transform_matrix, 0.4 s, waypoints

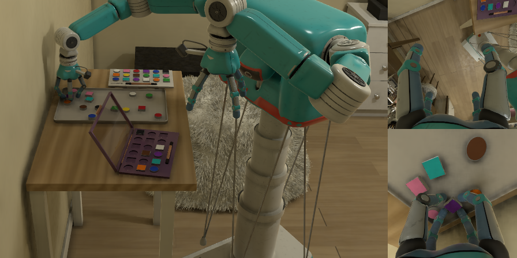R 497 -532 17, 0 0 -100, 94 -35 0, 33, tips 0 -23 123, 23 0 123, 0 23 123, -23 0 123. L 431 243 359, 0 0 -100, 0 -100 0, 126, tips 0 73 123, 73 0 123, 0 -73 123, -73 0 123. Base. Camera 1069 1075 911, -49 -70 -52, -84 54 6
right matrix: 0.347 0.938 0.005 0.497 0.938 -0.347 -0.001 -0.532 0.001 0.005 -1.000 0.017; gripper: 0.033; thumb: 0.000 -0.023 0.123; index: 0.023 0.000 0.123; middle: 0.000 0.023 0.123; ring: -0.023 0.000 0.123
left matrix: 1.000 0.000 -0.002 0.431 0.000 -1.000 0.000 0.243 -0.002 0.000 -1.000 0.359; gripper: 0.126; thumb: 0.000 0.073 0.123; index: 0.073 0.000 0.123; middle: 0.000 -0.073 0.123; ring: -0.073 0.000 0.123
base: 0.000 0.000 0.000

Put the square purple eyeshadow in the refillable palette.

right matrix: 0.351 0.936 0.005 0.498 0.936 -0.351 -0.001 -0.532 0.001 0.005 -1.000 0.016; gripper: 0.009; thumb: 0.000 -0.015 0.123; index: 0.015 0.000 0.123; middle: 0.000 0.015 0.123; ring: -0.015 0.000 0.123
left matrix: 1.000 0.000 -0.001 0.431 0.000 -1.000 0.000 0.243 -0.001 0.000 -1.000 0.359
base: -0.001 0.000 0.000
